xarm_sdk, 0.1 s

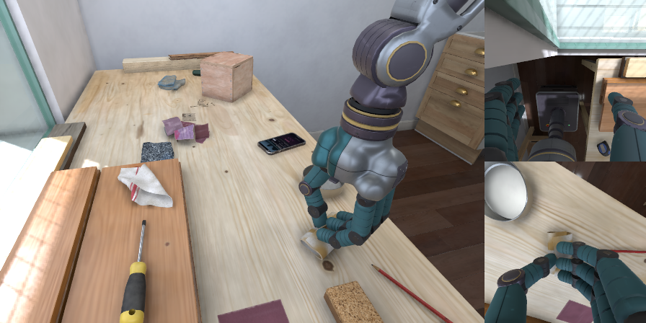R 23 -653 45, 0 0 -100, -45 89 0, 0, tips 0 -34 232, 37 -6 220, 0 -9 216, -37 -6 220. L 647 -92 237, 0 0 -100, 0 -100 0, 202, tips 0 120 232, 37 -117 234, 0 -117 234, -37 -117 234. Camera 317 -334 480, -22 -79 -58, -97 26 2
right.set_servo_cartesian([23.0, -652.8, 44.7, 179.7, 0.1, -153.3])
right.set_gripper_position(0)
right.move_thumb(0.0, -34.0, 232.3)
right.move_index(36.8, -6.3, 219.8)
right.move_middle(0.0, -9.0, 215.9)
right.move_ring(-36.8, -6.2, 220.1)
left.set_servo_cartesian([646.5, -91.6, 237.0, -179.9, 0.1, 0.0])
left.set_gripper_position(850)
left.move_thumb(0.0, 119.6, 231.8)
left.move_index(36.8, -116.9, 234.5)
left.move_middle(0.0, -116.9, 234.5)
left.move_ring(-36.8, -116.9, 234.5)

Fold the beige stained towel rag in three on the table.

right.set_servo_cartesian([24.5, -655.6, 44.1, 179.8, 0.1, -153.3])
right.move_thumb(0.0, -31.5, 231.6)
right.move_index(36.9, -6.9, 220.2)
right.move_middle(0.0, -13.7, 212.7)
right.move_ring(-36.9, -6.6, 219.9)
left.set_servo_cartesian([646.4, -91.5, 237.1, -180.0, 0.0, 0.0])
